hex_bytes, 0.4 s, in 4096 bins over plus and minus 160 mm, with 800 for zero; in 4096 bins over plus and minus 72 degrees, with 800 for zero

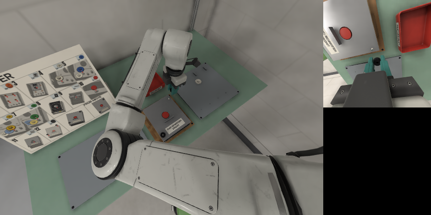R 51 454 314, 1 100 -1, -52 1 86, 21. Base. Head -34 64. Camera 540, 0 90 44, 100 0 0

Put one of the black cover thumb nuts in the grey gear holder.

74786980B7FC7FC9B9D03800800800800800
